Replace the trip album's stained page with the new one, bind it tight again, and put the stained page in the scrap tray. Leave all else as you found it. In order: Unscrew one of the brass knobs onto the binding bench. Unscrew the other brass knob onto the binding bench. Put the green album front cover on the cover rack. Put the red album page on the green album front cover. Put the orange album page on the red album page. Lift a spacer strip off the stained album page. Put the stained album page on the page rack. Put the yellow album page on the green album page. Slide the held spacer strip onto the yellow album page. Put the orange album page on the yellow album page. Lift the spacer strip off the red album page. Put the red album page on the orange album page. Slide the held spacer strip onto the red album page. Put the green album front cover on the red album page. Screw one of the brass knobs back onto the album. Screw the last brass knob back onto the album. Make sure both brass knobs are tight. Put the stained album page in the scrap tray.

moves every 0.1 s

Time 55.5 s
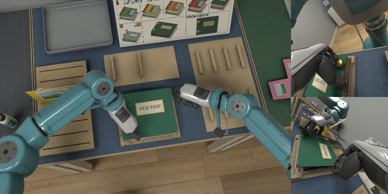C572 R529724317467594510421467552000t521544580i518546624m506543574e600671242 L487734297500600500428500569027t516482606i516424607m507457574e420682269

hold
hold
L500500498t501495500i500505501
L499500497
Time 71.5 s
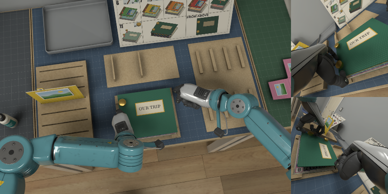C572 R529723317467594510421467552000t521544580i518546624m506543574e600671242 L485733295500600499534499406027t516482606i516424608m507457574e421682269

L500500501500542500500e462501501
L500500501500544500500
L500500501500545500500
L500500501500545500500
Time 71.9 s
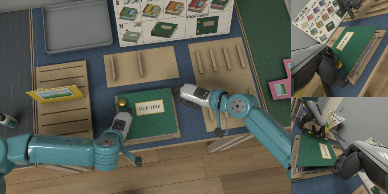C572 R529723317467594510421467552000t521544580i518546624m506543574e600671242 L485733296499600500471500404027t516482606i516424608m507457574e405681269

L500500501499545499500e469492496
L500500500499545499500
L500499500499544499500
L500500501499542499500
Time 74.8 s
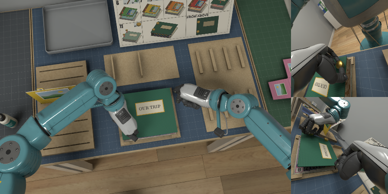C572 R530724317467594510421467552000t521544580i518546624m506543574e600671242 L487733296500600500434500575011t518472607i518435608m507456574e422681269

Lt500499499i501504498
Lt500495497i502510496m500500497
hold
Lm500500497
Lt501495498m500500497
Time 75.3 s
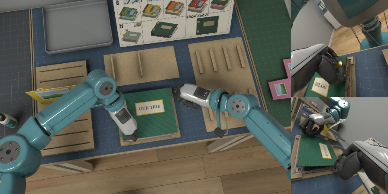C572 R529724317467594510421467552000t521544580i518546624m506543574e600671242 L487733296500600500434500575009t517471606i519437608m507456571e422681269

Lm500500497
Lm500500497
L499500500500501500500m500500497
Lt500497498i501507497m500500497
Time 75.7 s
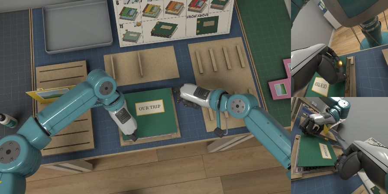C572 R529724317467594510421467552000t521544580i518546624m506543574e600671242 L487733296500600500434500575009t518470606i518437608m507456567e422681269

L500500500500500500500m500500497
L500500500500494500500t500495497i501509496m500500497
L499500500500485500500t500497498i501508497m500499498
L499500501500474500500i501507497m500499498e465501502
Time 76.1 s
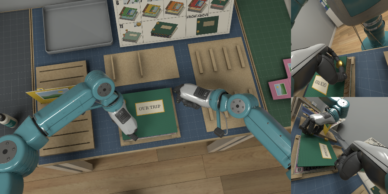C572 R530724317467594510421467552000t521544580i518546624m506543574e600671242 L486733296500600501427499569009t518470606i518437608m507456564e419682269

L499500501500463500500t500496497i501508496m500499499
L499500501500457500500t500494497i501510495
R500500500 L499500501500455499500t500493497i501511495e459490496
L499500501500455499500t500492496i502512494
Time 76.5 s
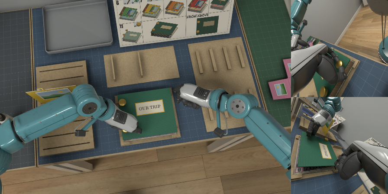C572 R529723317467594510421466552000t521544580i518546624m506543574e600671242 L486733296499600501402498517009t518470606i518437608m507455563e401680269

L499500500500457499500t500490495i502513493e476483497
L499500499500459499500e484498497
L499501499500458499500e492509497
L500501499500457500500
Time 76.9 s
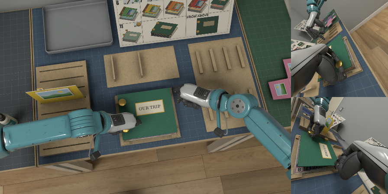C572 R529724317467594510421467552000t521544580i518546624m506543574e600671242 L486733296499600500410499457008t518470606i518438607m507455563e394678268

L500500500500456500500
L500500500500455500500
L500500499501455500500
L500500499501455500500
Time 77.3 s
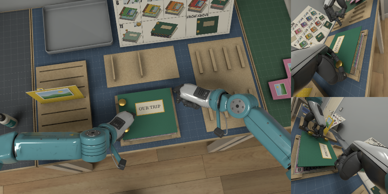C572 R529724317467594510421467552000t521544580i518546624m506543574e600671242 L485733296500600499454499411008t518470606i518438607m507455563e400681269

L500500499501455500500e536507503
L500501499500454500500
L500501499500454501500e543502500
L500501499500458501500
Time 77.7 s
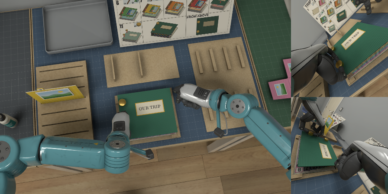C572 R529724317467594510421467552000t521544580i518546624m506543574e600671242 L485733295501600499519499402008t518470606i518438607m507455563e416683269

L500500500500467501500
L500500500500478501500
L500499500500489501500
L500498500e505495500
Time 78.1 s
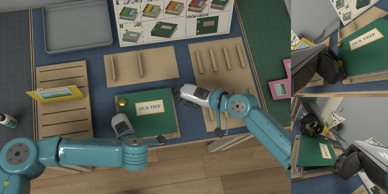C572 R530724317467594510421467552000t521544580i518546624m506543574e600671242 L485733295501600500551499414008t518470606i518438607m507455563e425685268

L500497501t500492496i502512495
L500496501t501490495i503513494e501491501
hold
hold
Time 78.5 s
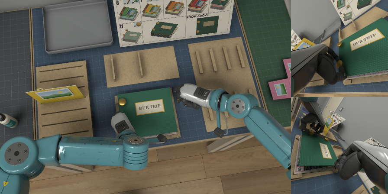C572 R529723317467594510421467552000t521544580i518546624m506543574e600671242 L485732295501600500551500414008t518470606i519438608m507455563e425682268

Li501513493
hold
hold
L500500499
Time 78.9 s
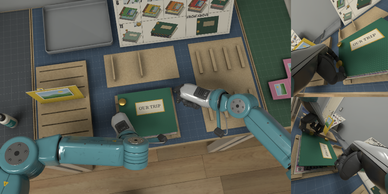C572 R530724317467594510421467552000t521544580i518546624m506543574e600671242 L485732295501600500551499414008t518470606i518438608m507455563e425682268

L500501499
hold
L500501500
hold
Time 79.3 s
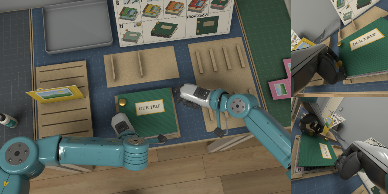C572 R529724317467594510421467552000t521544580i518546624m506543574e600671242 L485733295501600500551500414008t518470606i518438608m507455563e426683268

hold
L500500500t500493496i502510495
Lt500496497i501506497
Lt500499499i500502499
Lt500501500i500501500
Lt500502500i500499500
Lt500502500i500499500
Lt500502500i500498500
Lt499506501i499494499m500500502
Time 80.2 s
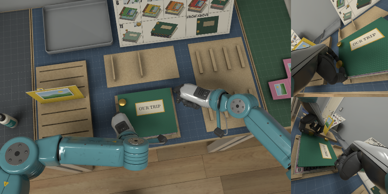C572 R530724317467594510421467552000t521544580i518546624m506543574e600671242 L485733295501600500551500414013t518473607i517435608m507455563e426683268

Lt498512500i499488499m500501506
Lt498509500i499490500m500502507
Li499495500m500501507
L500500500500501500500m500500506
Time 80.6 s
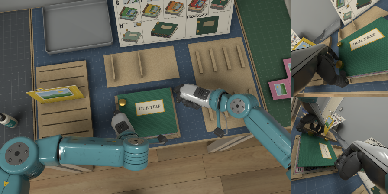C572 R529724317467594510421467552000t521544580i518546624m506543574e600671242 L485733295501600500551499414027t516483607i516424608m507457571e425683268

L501500500500509500500t500499500
L500500501500519500500t500499500
L500501501500531500500
L500501501500540500500
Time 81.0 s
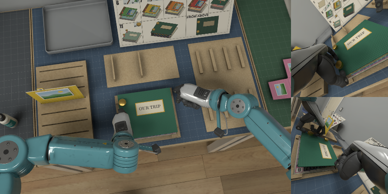C572 R530724317467594510421467552000t521544580i518546624m506543574e600671242 L485734296500600500519500402026t516482607i516424608m507456574e419682269

L499500500500543500500e460502501
L499499500500544500500
L500500501499545500500
L501500501500545499500
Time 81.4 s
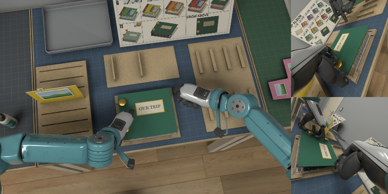C572 R529724317467594510421467552000t521544580i518546624m506543574e600671242 L485733296499600500456499410026t516482607i516424608m507456574e403681269

L501500501500545499500e472492496
L500500501499544500500
L500499501499543500500
L500499501499542499500
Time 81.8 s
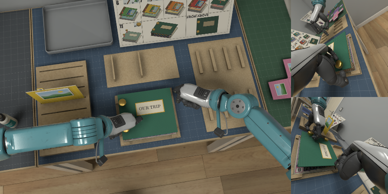C572 R530724317467594510421467552000t521544580i518546624m506543574e600671242 L486734296498600500411498455026t516482607i516424608m507456574e394678268

L501499502500541499500
L501499502500540499500
L501500500500542500500
L501500499500544500500
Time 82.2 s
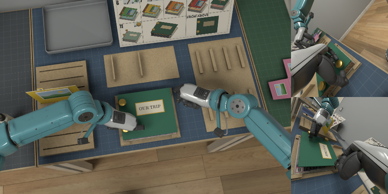C572 R529724317467594510421467552000t521544580i518546624m506543574e600671242 L486733296499600500401499514026t516482607i516424608m507456574e399681268

L501500499500545500500
L501500499500545500500e544498503
L501500499500539500500
L501500499501530500500
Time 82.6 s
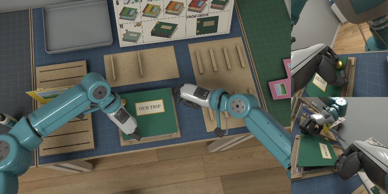C572 R530724317467594510421467552000t521544580i518546624m506543574e600671242 L486733296500600500426500567026t516482607i516424608m507456574e416682269

L500500499501519500500
L500500500
L500500501500502501500
hold
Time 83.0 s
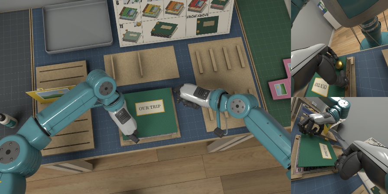C572 R529724317467594510421467552000t521544580i518546624m506543574e600671242 L486733296500600500435500576026t516482607i516424608m507456574e422682269

hold
Lt501497500i501503500
Lt501495500i501505500
Li501505500
Li500505500
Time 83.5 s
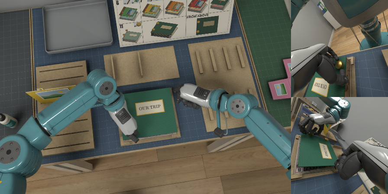C572 R529724317467594510421467552000t521544580i518546624m506543574e600671242 L486733296500600500434500576020t517478607i517429608m507456574e422682269

Li500505500
Li500505500
Lt500497499i500505500
Lt500496499i500505500
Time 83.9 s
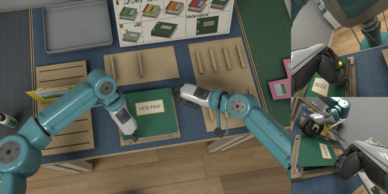C572 R530724317467594510421467552000t521544580i518546624m506543574e600671242 L486733296500600500434500576015t517476607i517434608m507456574e422682269

Lt501496500i501505500
Lt501496500i500499500
Lt500498500
Lt500496498i501506497m500500499
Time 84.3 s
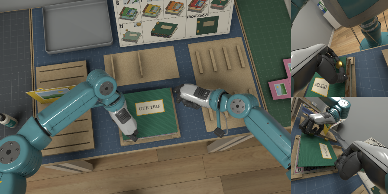C572 R530724317467594510421467552000t521544580i518546624m506543574e600671242 L486733296500600500434500575011t517472606i518435608m507456574e422682269

Lt500492496i502513494m500500497
Li502512495
L500500500t500495498i501508497m500500497
Lt500497499i501506498m500500497
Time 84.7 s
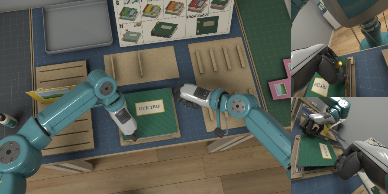C572 R529724317467594510421467552000t521544580i518546624m506543574e600671242 L486733296500600500434499576009t517471606i518437607m507456571e422682269

Lm500500497
Li501507497m500500497
Lm500500497
hold
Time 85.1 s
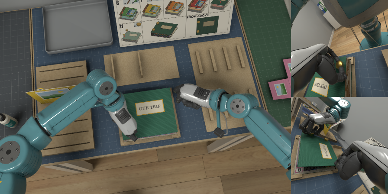C572 R530724317467594510421467552000t521544580i518546624m506543574e600671242 L486733296500600500434500576009t517471606i518437608m507456567e422682269

L500501500500494500500t500497498m500500497
L500501500500485500500e479500502
L499501501500474500500
L499501501500463500500m500499498
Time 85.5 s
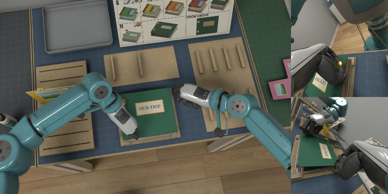C572 R529724317467594510421467552000t521544580i518546624m506543574e600671242 L486733296499600501420499560009t517471606i518437608m507456564e414682269

L499501501500457500500t500496497i501508496
L499500501500455499500t500494497i502509496e459490497
L499500501500456499500t500493496i502511495
L499500500500458499500t500492496i502512494e477484497
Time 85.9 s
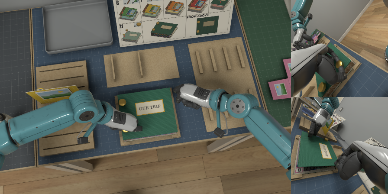C572 R529724317467594510421466552000t521544580i518546624m506543574e600671242 L486733296499600500400499501009t518470606i518437607m507455562e398678269

L499500500500459499500t500490495i502514493e485499497
L499500500500458500500e492509497
L499500500499456500500
L499500500500455500500t501490495
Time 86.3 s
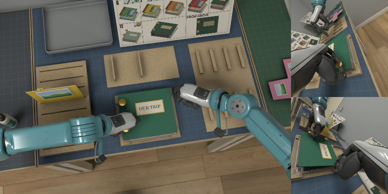C572 R530724317467594510421467552000t521544580i518546624m506543574e600671242 L486733296499600499418499443008t517470606i518437607m507455562e395679268

L499500500501455499500
L499500500500455499500
L499500500500455500500e532506504
L500500500500455501500
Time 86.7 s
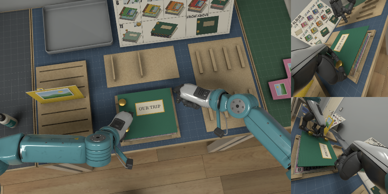C572 R530724317467594510421467552000t521544580i518546624m506543574e600671242 L485733296500600499470499405008t518470606i518437607m507455562e404682269

L500501500500455500500
L501501499500455500500e542503499
L501501499500458501500
L501501500500467501500e532500497
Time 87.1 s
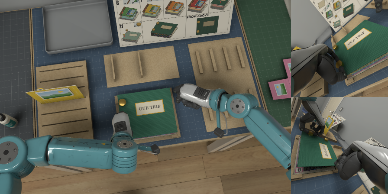C572 R529723317467594510421467552000t521544580i518546624m506543574e600671242 L485733295500600500533500406008t518470606i518438607m507455562e420684268

L500501500500478500500e520496498
L500500500500489500500
L500499500t500491495i502512494e504492501
L500498500t499495497i501508497
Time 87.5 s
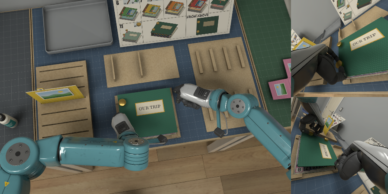C572 R530724317467594510421467552000t521544580i518546624m506543574e600671242 L485733295500600500552500414008t518470606i518438607m507455562e426683268

Lt499498498i501506498
L500498501t499496497i501508496
Lt500494496i502510495
L500498500t500492496i502511495
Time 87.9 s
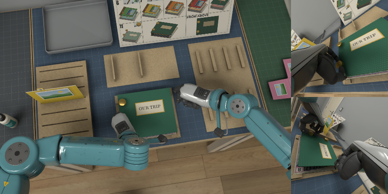C572 R529724317467594510421467552000t521544580i518546624m506543574e600671242 L485733295500600500551500414008t518470606i518437608m507455562e426682268

Lt500491495i503512494
L500499500t500490494i503514493
L500500500
Lt501487493i502516492
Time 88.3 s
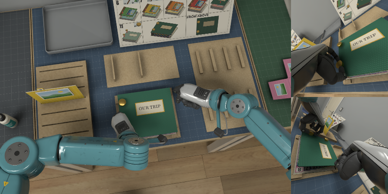C572 R529724317467594510421467552000t521544580i518546624m506543574e600671242 L485733295500600500551500414008t518470606i520438608m507455562e426682268

L499501500
L499501500t500490495i499513494
L500501501t501489495
Lt502488494i497514493
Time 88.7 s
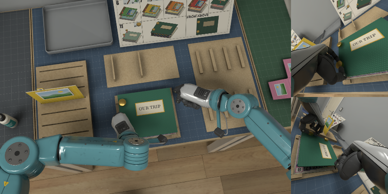C572 R530724317467594510421467552000t521544580i518546624m506543574e600671242 L485733295500600500551500414008t517470607i518438608m507455562e426682268

L499501500t502486493
Li503515492
hold
Lt501492496i502510496
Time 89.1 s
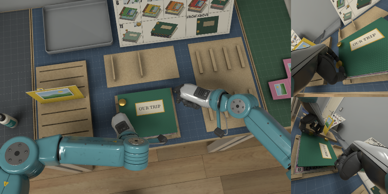C572 R530724317467594510421467552000t521544580i518546624m506543574e600671242 L485733295500600500551500414008t518470607i518438608m507455562e426682268

Lt500499500i500502500
Lt500501500i500499500
Lt499502500i500499500
Lt499502499i500499499
Lt499503500i500498500
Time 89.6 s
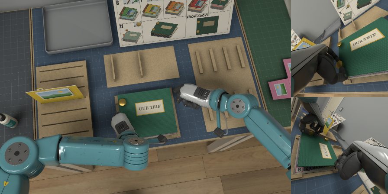C572 R530724317467594510421467552000t521544580i518546624m506543574e600671242 L485733295500600500551500414011t518472607i518436609m507455562e426682268

Lt499507501i499492499m500501503
Lt497513501i499487499m500501506
Lt498509500i499490499m500500507
Lt499503499i499495500m500500506
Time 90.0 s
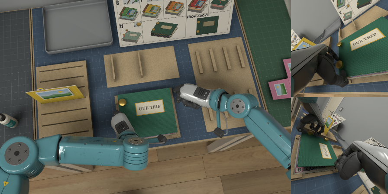C572 R529724317467594510421467552000t521544580i518546624m506543574e600671242 L485733295500600500551500414027t516483608i517425608m507456568e425682268

Lm499500506
hold
L500500500500503500500
L500500500500512500500m500500501
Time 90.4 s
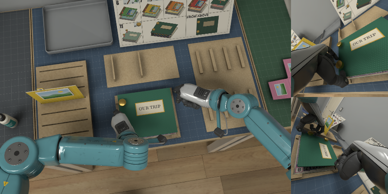C572 R530724317467594510421467552000t521544580i518546624m506543574e600671242 L485733295500600500550500413027t516482607i516424608m506456574e425682268

L500500501500522500500
L500500501500534500500
L500500501499542500500e462501502
L500500501499544500500
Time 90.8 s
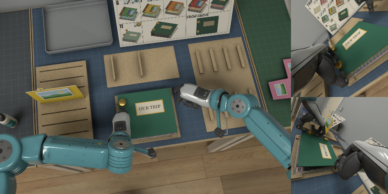C572 R530724317467594510421466552000t521544580i518546624m506543574e600671242 L485733296500600499506499400027t516482607i516424608m506456574e414681269

L500500501500544499500
L500500500500545499500
L500500500500545499500e468493496
L500500500500545500500
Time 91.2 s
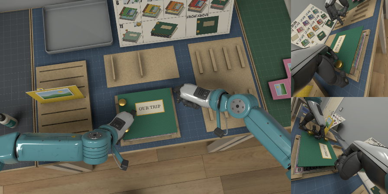C572 R529724317467594510421467552000t521544580i518546624m506543574e600671242 L485733296499600500444499417027t516482607i516424608m506456574e399680268

L501500501499544500500
L501499501499542499500
L501499502499541499500
L501499502500541499500
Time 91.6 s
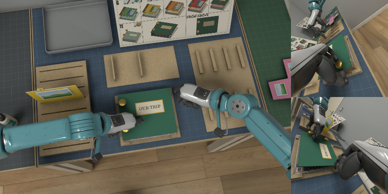C572 R529724317467594510421467552000t521544580i518546624m506543574e600671242 L485733296499600500406499466027t516482607i516424608m506456574e394677268

L502500501500541499500
L501500500500542500500
L501500499500544500500
L501500499500545500500
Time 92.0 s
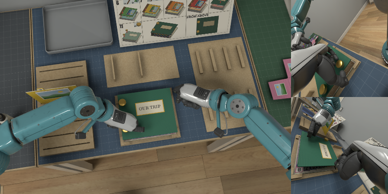C572 R529724317467594510421467552000t521544580i518546624m506543574e600671242 L486733297499600500403499526027t516482607i516424608m506456574e403683269

L501500499500545500500e546495503
L501500499501537500500
L501500499501527500500
L500500499500515501500
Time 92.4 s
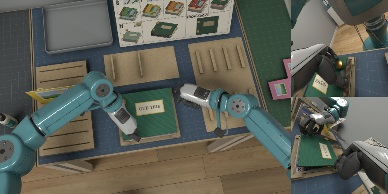C572 R530724317467594510421467552000t521544580i518546624m506543574e600671242 L487733296501600500431500572027t516482607i516424608m506456574e420682269

L500500500500506501500
hold
hold
Lt500497500i500503500
Lt501495500i501505500
